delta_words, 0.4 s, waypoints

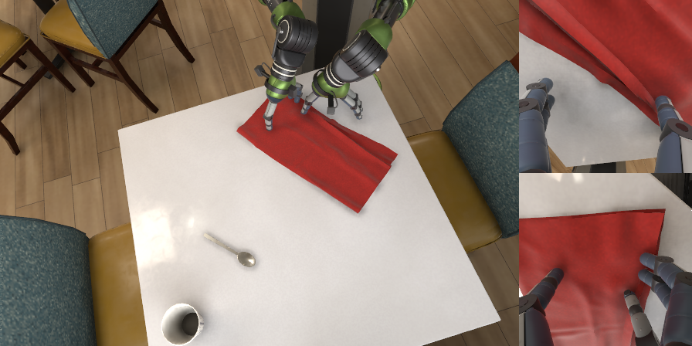R -23 863 553, 1 100 1, 62 -1 79, 97, tips 0 -64 146, 12 51 146, -12 50 146. L 109 856 537, 10 100 -1, -98 10 15, 126, tips 0 75 146, 12 -74 147, -12 -74 147. Camera 879, -9 92 39, 99 10 0

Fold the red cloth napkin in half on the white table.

R down 4 tipaway 0t500500500i500500500m500501501 L right 12 up 2 away 6 tipright 1t500500499i500499500m500500500
